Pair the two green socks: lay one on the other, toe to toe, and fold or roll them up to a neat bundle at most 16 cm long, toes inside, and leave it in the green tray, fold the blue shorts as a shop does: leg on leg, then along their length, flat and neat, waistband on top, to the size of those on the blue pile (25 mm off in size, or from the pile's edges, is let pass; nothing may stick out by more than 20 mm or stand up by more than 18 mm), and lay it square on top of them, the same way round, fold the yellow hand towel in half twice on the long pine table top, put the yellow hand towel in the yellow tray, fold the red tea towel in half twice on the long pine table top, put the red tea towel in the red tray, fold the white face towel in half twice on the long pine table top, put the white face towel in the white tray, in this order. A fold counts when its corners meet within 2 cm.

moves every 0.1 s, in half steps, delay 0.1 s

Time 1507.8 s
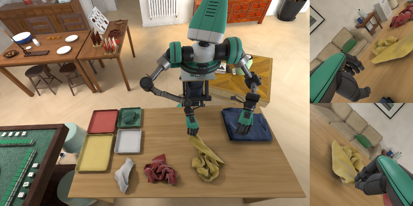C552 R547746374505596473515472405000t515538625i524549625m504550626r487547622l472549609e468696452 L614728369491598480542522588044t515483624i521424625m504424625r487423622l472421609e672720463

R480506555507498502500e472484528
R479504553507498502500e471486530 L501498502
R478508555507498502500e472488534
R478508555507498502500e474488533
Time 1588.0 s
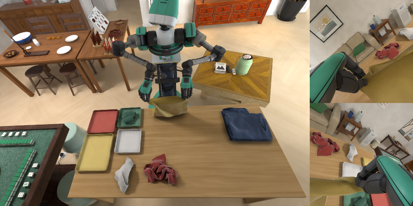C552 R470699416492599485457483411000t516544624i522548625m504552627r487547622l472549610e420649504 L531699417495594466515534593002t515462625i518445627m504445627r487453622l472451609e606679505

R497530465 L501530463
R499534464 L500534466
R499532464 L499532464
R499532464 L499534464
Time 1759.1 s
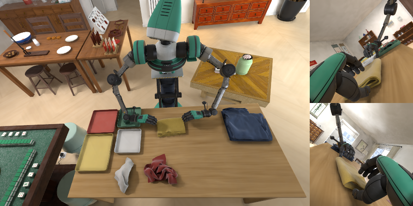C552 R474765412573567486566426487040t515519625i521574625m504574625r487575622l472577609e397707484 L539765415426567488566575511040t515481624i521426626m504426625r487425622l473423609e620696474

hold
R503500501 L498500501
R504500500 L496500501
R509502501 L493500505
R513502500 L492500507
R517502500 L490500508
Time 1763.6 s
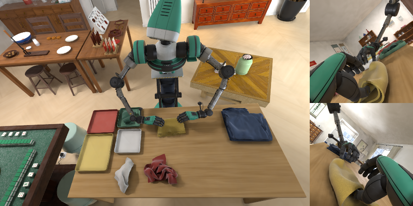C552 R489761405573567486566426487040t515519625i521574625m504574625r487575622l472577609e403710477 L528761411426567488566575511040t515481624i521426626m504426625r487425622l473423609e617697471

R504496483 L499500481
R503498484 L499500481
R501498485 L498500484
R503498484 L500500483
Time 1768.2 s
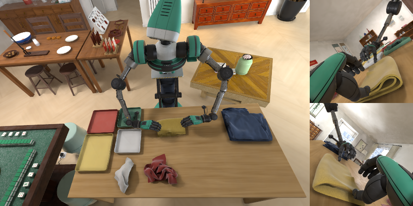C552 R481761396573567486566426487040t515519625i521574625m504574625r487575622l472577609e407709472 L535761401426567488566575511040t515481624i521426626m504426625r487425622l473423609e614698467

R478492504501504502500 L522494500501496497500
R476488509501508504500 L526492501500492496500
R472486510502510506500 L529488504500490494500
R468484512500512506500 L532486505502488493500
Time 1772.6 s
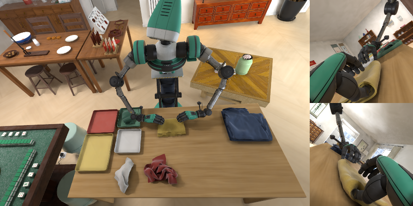C552 R488765412573567486566426487040t515519625i521574625m504574625r487575622l472577609e401711481 L528765415427567488566574511040t515481624i521426626m504426625r487425622l473423609e618699473

R500498500
R499496498 L500498500
R497492497 L502494499e500492494
R495490498 L502490499
R494490496 L503490497
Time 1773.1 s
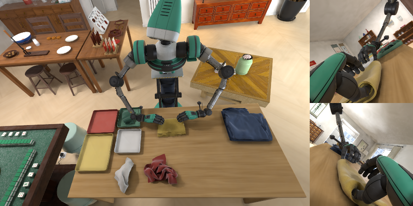C552 R488764411573567486566426487040t515519625i521574625m504574625r487575622l472577609e401710481 L528764415427567488566574511040t515481624i521426626m504426625r487425622l473423609e618699472

R494490496 L502490495
R495490493 L504492494
R499492492 L502496493
R501496487 L502498489
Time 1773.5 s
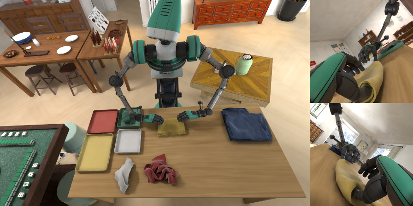C552 R487762410573567486566426487040t515519625i521574625m504574625r487575622l472577609e400709481 L529762414427567488566574511040t515481624i521426626m504426625r487425622l473423609e618697472

R503496484 L498496484
R502496482 L499496481
R502498482 L499498479
R501498480 L500498478
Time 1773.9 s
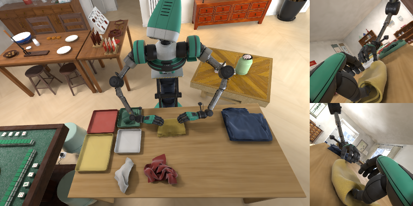C552 R487761407573567486566426487040t515519625i521574625m504574625r487575622l472577609e402709479 L529762410427567488566574511040t515481624i521426626m504426625r487425622l473423609e617697471

R503498480 L500498478
R503498480 L499498481
R504498482 L499500481
R502498482 L500500483
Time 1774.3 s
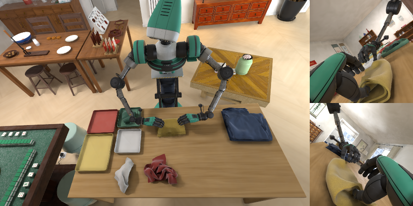C552 R488761402573567486566426487040t515519625i521574625m504574625r487575622l472577609e404710476 L529761406427567488566574511040t515481624i521426626m504426625r487425622l473423609e615698468

R502500482 L498498484
R502498482 L500498483
R499498481 L499500481
R502498482 L500500483
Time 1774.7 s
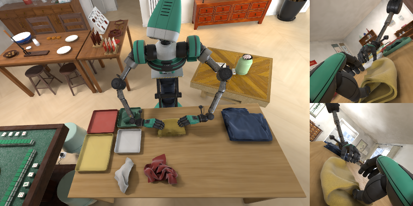C552 R488761398573567486566426487040t515519625i521574625m504574625r487575622l472577609e407710473 L529761402427567488566574511040t515481624i521426626m504426625r487425622l473423609e612699466

R502500482 L500500483
R502500482 L500500483
R502498482 L498500484
R503500484 L501502487
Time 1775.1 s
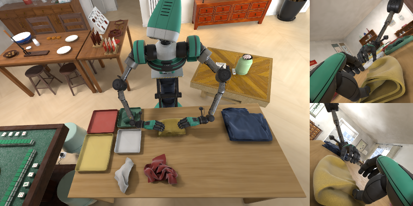C552 R489761394573567486566426487040t515519625i521574625m504574625r487575622l472577609e410711470 L528761398427567488566574511040t515481624i521426626m504426625r487425622l473423609e610699464

R501500487 L502502489
R501500491 L499500492
R500498494
L499500498
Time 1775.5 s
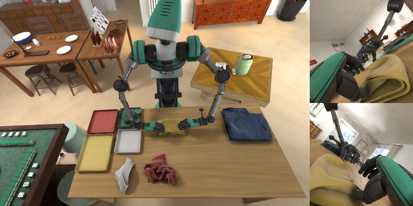C552 R489761392573567486566426487040t515519625i521574625m504574625r487575622l472577609e412711468 L528762396427567488566574511040t515481624i521426626m504426625r487425622l473423609e608700462

hold
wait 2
R500500500 L502500499
R500502500501500502500
R501502497502500506500 L500500496
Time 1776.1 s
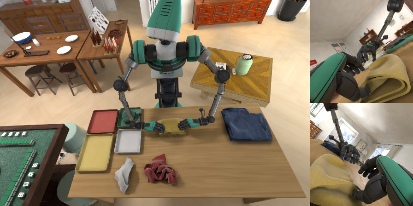C552 R489761392573567486566426487040t515519625i521574625m504574625r487575622l472577609e412711468 L529762396427567488566574511040t515481624i521426626m504426625r487425622l473423609e608700462

R500502496501500508500 L500500494
R502504495502500510500 L501498491
R502504495502500512500 L501498491
R502504495502500512500 L501498491
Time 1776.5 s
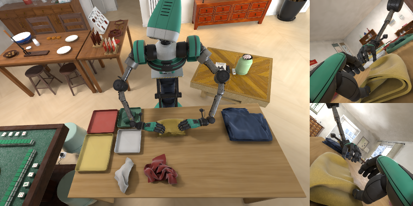C552 R489762391569571487570430487040t515519625i521574625m504574625r487575622l472577609e412709467 L529762394427567488566574511040t515481624i521426626m504426625r487425622l473423609e607700461

R500504496502500510500 L502500493
R501502497501500508500 L500500496
hold
R500500500
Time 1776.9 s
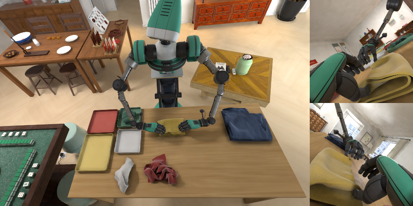C552 R489763390564576488575435486040t515519625i521574625m504574625r487575622l472577609e411707466 L529762393427567488566574511040t515481624i521426626m504426625r487425622l473423609e606700461

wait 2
Rt500503500i500497500m500497500r500497500l501497500
Rt500505500i500495500m500495500r500495500l501495500
Rt500505500m500495500r500495500
R498500501t500505500i500495500m500495500r500495500l500495500
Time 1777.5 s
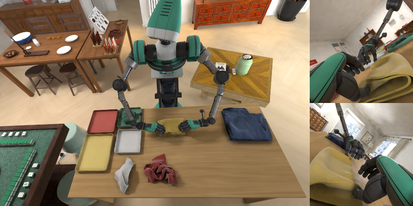C552 R489763390563576488575436486035t515521625i521572625m504572625r487572622l473575609e411707466 L529762393427567488566574511040t515481624i521426626m504426625r487425622l473423609e606700461

Rt500504500i500495500m500495500r500495500l500495500
Rt500504500i500495500m500495500r500495500l500495500
Rt500505500i500495500m500495500r500495500l500495500
Rt499505500i500495500m500495500r500495500l500495500
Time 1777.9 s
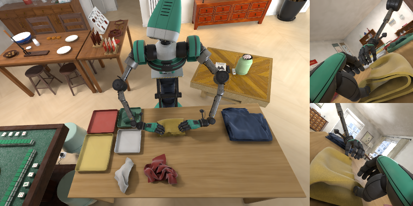C552 R489763390563576488575436486024t516527625i521566625m504565625r487566622l473569609e411707466 L529762393427567488566574511040t515481624i521426626m504426625r487425622l473423609e606700461

Rt499505500i500495500m500495500r500495500l500495500
Rt499505500i500495500m500495500r500494500l500495500
Rt500505500i500495500m500495500r500494500l500495500
Rt500505500i500495500m500495500r500494500l500495500
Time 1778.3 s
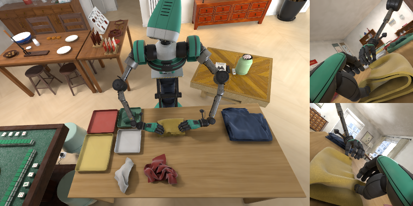C552 R489763390563576488575436486013t515532625i521560626m504559625r487560622l473563609e411707466 L529762393427567488566574511040t515481624i521426626m504426625r487425622l473423609e606700461

Rt500505500i500494500m500495500r500494500l500495500
Rt500506500i500494500m500495500r500494500l500495500
R498502501t500506500i500494500m500494500r500494500l500495500
R496504501t500508499i500493498m500494499r500494500l500495500
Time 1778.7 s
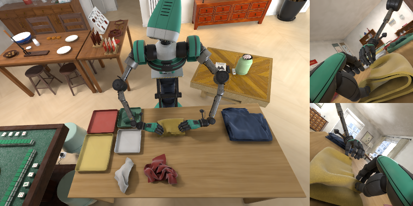C552 R489763390563576488575436486004t515536625i521555626m504554626r487553622l472557609e411707466 L529762393427567488566574511040t515481624i521426626m504426625r487425622l473423609e606700461

R494504502t500506499i500492498m500493499l500494500
R494504502t501512497m500496498
R494504502t501518495i499490497m501494497
R496504501t502523492i499488496m501493496
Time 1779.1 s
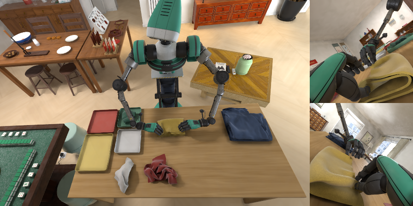C552 R488764390563576488575436486002t515535626i521553626m503552627r487547622l472550610e411707466 L529762393427567488566574511040t515481624i521426626m504426625r487425622l473423609e606700461

R494504500
R496504500
R496504501
R498502501t501523492
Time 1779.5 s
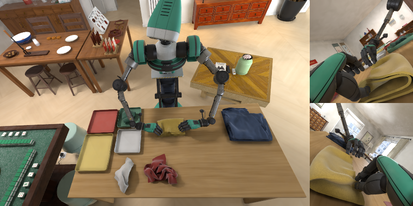C552 R487765390563576488575435486001t515536626i522551626m503553627r487547622l472549609e411708466 L529762393427567488566574511040t515481624i521426626m504426625r487425622l473423609e606700461

hold
hold
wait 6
L502500499t500495500i500506500m500505500r500506500l500505500
hold
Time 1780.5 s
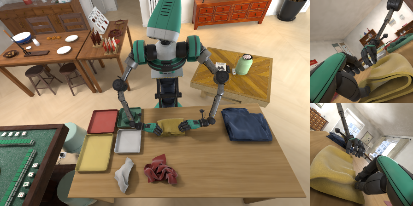C552 R486765390563576488575435486001t515536626i522551626m503553627r487547622l472549609e411708466 L529762393427567488566574511040t515481624i521426626m504426625r487425622l473423609e606700461

L502502499i500507500m500505500r500506500l500505500
L502504499499502498500t500496500i500507500m500505500r500506500l500505500
L504504500501502497500t500497500i500506500m500505500r500506500l500505500
L504504500501500497500t500497500i500507499m500505500r500506500l500505500
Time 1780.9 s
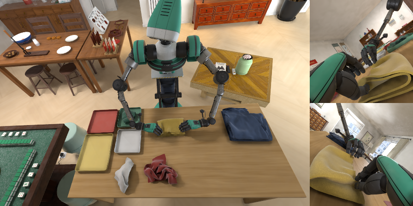C552 R487765390563576488575435486001t515536626i522551626m503553627r487547622l472549609e411708466 L529762393427567488566574510029t515476624i521434626m504431625r487432622l473429609e605700460

L504504500t500496500i500507499m500505500r500506500l500505500
L504506500499500498500t500496500i500506500m500505500r500506500l500505500
L504506500501500497500t500496500i500504500m500505500r500506500l500505500
L503504501501500497500t500496500i500504500m500505500r500506500l500505500
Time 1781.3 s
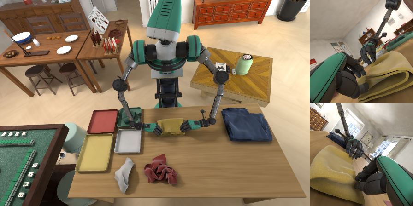C552 R486765390563576488575435486001t515536626i522551626m503553627r487547622l472549609e411708466 L530764393428568488567573511017t515472624i521442625m504438625r487440622l472435609e605700460

Lt500496500i500505500m500505500r500506500l500505500
Lt500495500i500505500m500505500r500506500l500505500
L500500500t500495500i500505500m500505500r500506499l500505500
Lt499495500i500506499m500505500r500506499l500505500
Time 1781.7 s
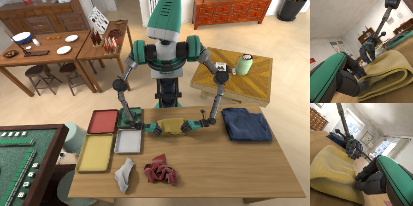C552 R486765390563576488575435486001t515536626i522551626m503553627r487547622l472549609e411708466 L531764393429569489568572511008t516468624i521447626m504444626r487447622l472441609e605700460

Lt499494500m500506500l500505500
Lt500492499i500506498m500506499l500505500
Lt500495499i500504499m500502499l500505500
Lt500488497i499507498m500503498
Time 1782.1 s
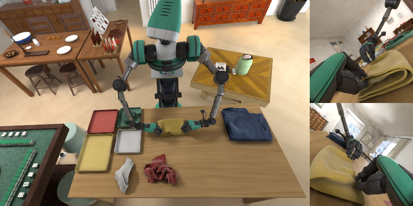C552 R486765390563576488575435486001t515536626i522551626m503553627r487547622l472549609e411708466 L531764393429569489568572511003t515467626i521449626m504449626r487453621l472448609e605700460

Lt501483494i499510496m501504497
Lt501480493i499512495m501506497l501501500
hold
hold
hold
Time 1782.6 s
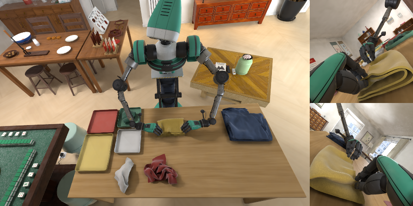C552 R486765390563576488575435486001t515536626i522551626m503553627r487547622l472549609e411708466 L531764393429569489568572511002t516466625i523450626m504449626r487453621l473451609e605700460

hold
R498500501 L502500499
R496498501499500498500 L503498501
R496496500499500496500 L503496501
R496496500500500494500 L504496499
R496496500500500494500 L504496499499500503500
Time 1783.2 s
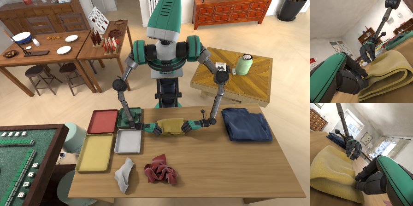C552 R486765390564576487574435486001t515536626i522551626m503553627r487547622l472549609e411708466 L531764393429569489568572511002t516466625i523450626m504449626r487453621l473451609e606700460

R494496500498500494500 L504496499
R494496500498500494500 L504496499499500503500
R491496499500500494500 L504496500
R493496498500500494500 L504498500501500502500
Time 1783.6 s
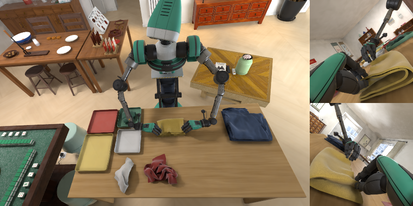C552 R485764390568573487571431487001t515536626i522551626m503553627r487547622l472549609e412709467 L532763392428568488567573511002t516466625i523450626m504449626r487453621l473451609e606700461

R494496500 L504498499501500502500
R496496500499500496500 L502498499
L501496502
R498498501
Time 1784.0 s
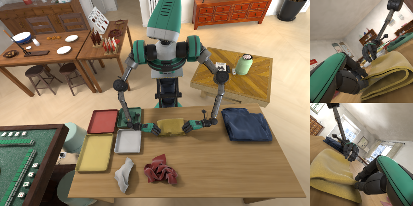C552 R483763390570570486569429487001t515536626i522551626m503553627r487547622l472549609e412710467 L533763392427567488566574511002t516466625i523450626m504449626r487453621l473451609e606700461

L502498499
hold
hold
hold
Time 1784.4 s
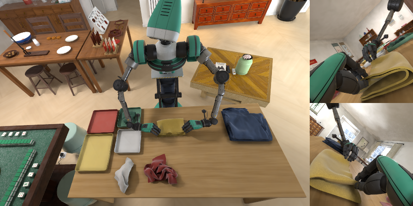C552 R483763390570570486568428487001t515536626i522551626m503553627r487547622l472549609e412710467 L533762392427567488566574511002t516466625i523450626m504449626r487453621l473451609e606700461

hold
R499500498
R497500497
R497498497
R496498495 L501500497
R495500493
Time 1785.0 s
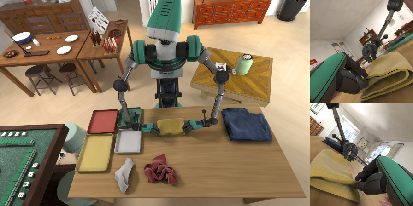C552 R483763390570570486568428487001t515536626i522551626m503553627r487547622l472549609e412710467 L533762392427567488566574511002t516466625i523450626m504449626r487453621l473451609e606700461

R498500494
R498500494 L499500498
R496500495
hold
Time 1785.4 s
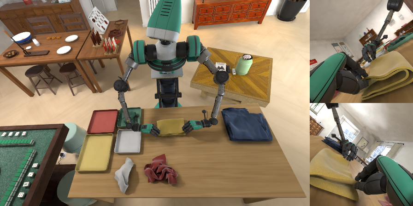C552 R482763388570570486568428487001t515536626i522551626m503553627r487547622l472549609e413709466 L533763392427567488566574511002t516466625i523450626m504449626r487453621l473451609e605700460

R497500499 L500502500
R497500499 L502502499
R497502499 L502502499
R497504499 L502504499499500498500
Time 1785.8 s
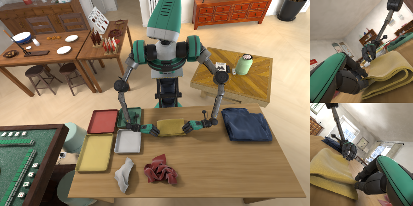C552 R481763388570570486568428487001t515536626i522551626m503553627r487547622l472549609e414709466 L533763391427567488566574511002t516466625i523450626m504449626r487453621l473451609e605701460

R499506498 L500506500
R499508498 L500508500501500497500
R500506500 L500506500501500497500
R500504500 L502506499
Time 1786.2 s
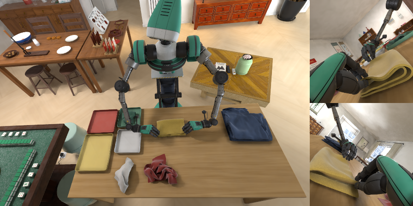C552 R481764387570570486568428487001t515536626i522551626m503553627r487547622l472549609e415710465 L533765391428568489568573511002t516466625i523450626m504449626r487453621l473451609e604701460

R500504500 L500504500499500498500
L500502500
hold
hold
hold
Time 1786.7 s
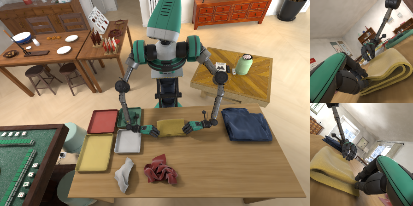C552 R481765387570570486568428487001t515536626i522551626m503553627r487547622l472549609e416710465 L534765391429569489568572511002t516466625i523450626m504449626r487453621l473451609e604701460

Rt501520494i498492497m501495497r500502500l500502500 L500498500t500483494i497508497m500503498r500498501l499498500
R500498500t500506497i499503500m500505498r500508500l498509501 Lt500495498i499496500m500493500r500491501l498490501
R500494500t500491498i499516500m500515498r500518501l499521501 L499496498t499508499i499481501m500484500r499480501l498479501
R498492501t500485498i500520500m500520500r500519500l500522500 L499494498t500513499i500480500m500480500r500479500l500478500
R497492499t500482499i500521498m501515500l501514499 L500492500t500516500i498481499m500485500r501486500
R497492499t500490500i500511499r500509499l501507499 L503492501t500509500i499492499r501491499l502493499
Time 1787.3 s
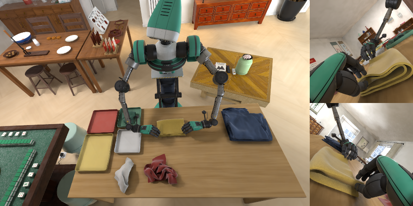C552 R481764387570570486568428487018t515531624i521562627m503566626r487562623l471567611e415710465 L533765391429569489568572511020t515470624i522436627m504435625r487436622l471433610e604701460

R497492499i500503499r500507499l501504499 L504492500t500503500l501496499
R494492500i500499500 L507494502
R486494503500502500500r500503500 L512496504500498500500
R481494507500504500500 L517496506500496500500
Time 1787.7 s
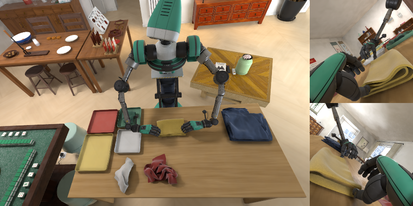C552 R480763387570570486568428487037t515521624i521573625m504573626r487572621l472574609e414709465 L534763391429569489568572511037t515479624i521427625m504428626r488428621l472425609e605700460

R478494510500504500500 L522496509500494500500
R479492512500506500500 L523494511499494498500
R480490516501512502500 L522490513502490495500
R482484522502516506500 L521486516504484494500
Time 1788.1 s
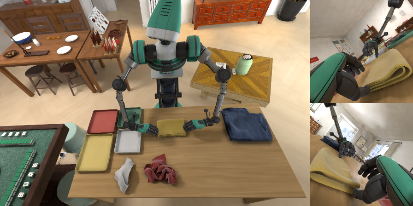C552 R476762389570570484568428485037t515521624i521572625m504573626r487573622l472575609e409708469 L539763393430570486568572513037t515479624i521427625m504428626r488427621l472425609e610699463

R485478527504522511500 L523480521505476490500
R486474531507528514500 L522476526505472485500
R488474530506528515500 L520474525505472485500
R492476529505526513500 L515478522505476485500
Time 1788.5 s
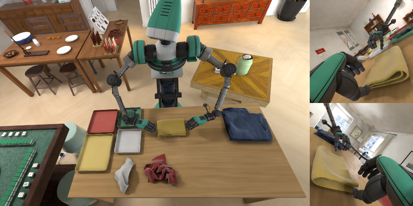C552 R472758393561575476570434471037t515521624i521572625m504573626r487573622l472575609e397703479 L544759396438575478570566527037t515479624i521427625m504428626r488427621l472425609e621692473

R495482521503518509500 L510484515505482490500
R497490514502512506500 L508490510502488495500
L504496505
hold
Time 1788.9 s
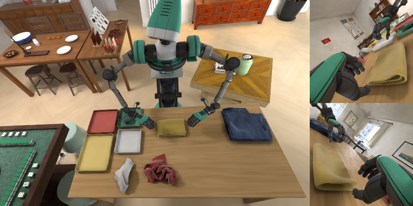C552 R470754398551581469569441459037t515521624i521572625m504573626r487573622l472575609e390697486 L547756400448581472571559539037t515479624i521427625m504428626r488427621l472425609e627687480

hold
hold
hold
L499502498499504503500t500502500i500498500m500498500r500498500l500498500
L499506492498508505500
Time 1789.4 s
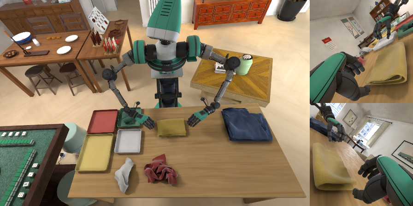C552 R470754398551581469569441459037t515521624i521572625m504573626r487573622l472575609e390697487 L547756400448580472570559539037t515479624i521427625m504428626r488427621l472425609e627687480

L496514484495514510500
L494518479495520515500e469524458
L493524475494526519500
L493524470493528522500
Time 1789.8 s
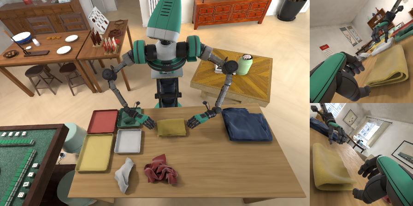C552 R470754398551581469569441459037t515521624i521572625m504573626r487573622l472575609e390697487 L545758396438575476569567528040t515481624i521426626m504426626r488425621l472423609e623691475

L490524474492526520500
L489520476494522517500
L487518483496516512500
L486514486496512508500
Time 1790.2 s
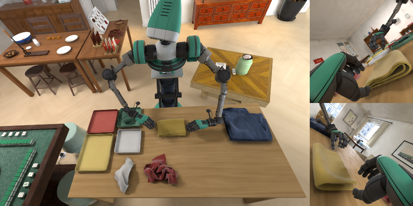C552 R470754398551581469569441459037t515521624i521572625m504573626r487573622l472575609e390697487 L543763391424564485562577513040t515481624i521426626m504426626r488425621l472423609e609700464

L484510491
L483508494
L483506494
L485506495
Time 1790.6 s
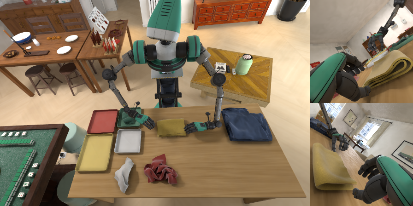C552 R470754398551581469569441459037t515521624i521572625m504573626r487573622l472575609e390697487 L539765390422562488561579509040t515481624i521426626m504426626r488425621l472423609e601704459

L485504495
L486500497
L489498498
L491496499
